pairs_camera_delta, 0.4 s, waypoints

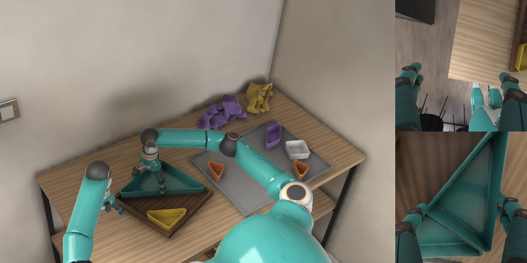R -189 201 1931, -7 76 65, -80 -43 41, 116, tips 0 -67 146, 12 66 147, -12 66 147. L -300 295 1560, -7 76 65, 70 -42 57, 126, tips 0 75 145, 12 -74 147, -12 -74 147. Base. Camera 1469, 7 -76 -65

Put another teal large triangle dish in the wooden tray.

R: position x=+0 y=+3 z=+2 rotation rx=+0.3 ry=-0.3 rz=+0.9 grip=-15 thumb thumb_x=+0 thumb_y=+35 thumb_z=+2 index index_x=+0 index_y=-29 index_z=+3 middle middle_x=+0 middle_y=-27 middle_z=+3 | L: position x=+0 y=+0 z=+0 | base forward=+0 left=+0 turn_left=+0.0
